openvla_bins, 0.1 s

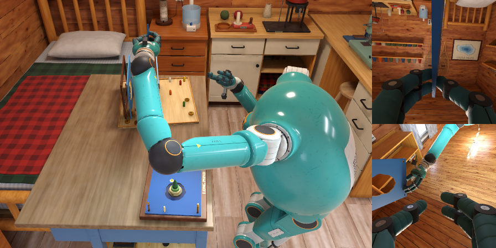R 121 -203 1290, -51 -8 -86, 84 18 -52, 20, tips 0 -19 145, 12 18 147, -12 18 146. L -134 -312 1119, -2 -62 79, -100 1 -2, 0, tips 0 9 144, 12 -6 146, -12 -7 146. Base. Camera 1765, 0 -78 -62

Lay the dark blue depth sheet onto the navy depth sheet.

128 128 128 128 128 128 41 128 128 128 128 128 128 128 128 128 131 123 108 127 129 129 1 128 128 128 128 128 128 128 128 128 128 128 128
